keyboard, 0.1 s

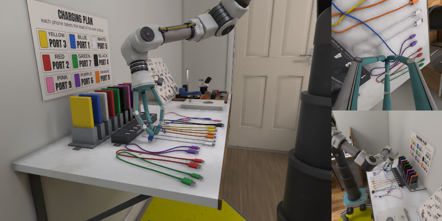R -45 245 671, 21 93 -31, 19 -35 -92, 4, tips 0 -11 199, 6 3 200, -5 5 199. Base. Camera 286, 0 25 97, 100 2 0

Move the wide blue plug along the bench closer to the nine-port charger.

> a1 f1 i1 j3 x4
